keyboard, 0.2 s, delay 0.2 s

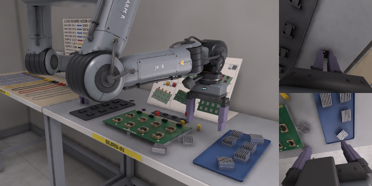R 203 280 703, 0 100 0, 74 0 -68, 94. L -284 388 1244, 0 100 0, -90 0 43, 16. Base. Camera 403, 0 26 96, 100 -1 0

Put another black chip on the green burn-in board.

L> d8 r25 s10 x4
